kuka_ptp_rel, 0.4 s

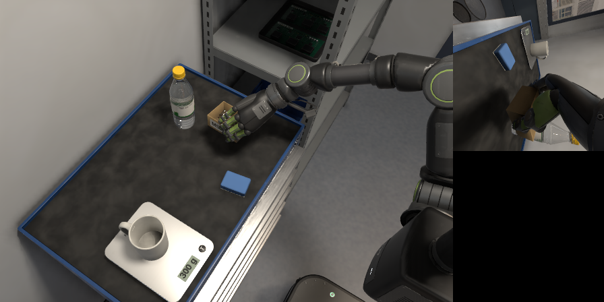R joints 158 27 4 101 35 -32 -136, 562 -136 101, 59 -3 -80, 11 99 5, 67, tips 16 6 113, 25 92 112, 6 86 114, -11 87 111, -28 86 96. Torso joints 779. Camera 286 380 912, 27 -46 -85, -84 -54 2

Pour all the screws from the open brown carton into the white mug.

PTP_REL {A1 0.63, A2 -8.32, A3 3.60, A4 -6.94, A5 4.59, A6 -11.70, A7 15.10}
GRIP(51.7)
SET_thumb({thumb_x -0.3, thumb_y -4.3, thumb_z 1.0})
SET_index({index_x -0.9, index_y 1.9, index_z 0.0})
SET_middle({middle_x 0.0, middle_y 1.4, middle_z 0.3})
SET_ring({ring_x 0.0, ring_y -1.6, ring_z -0.3})
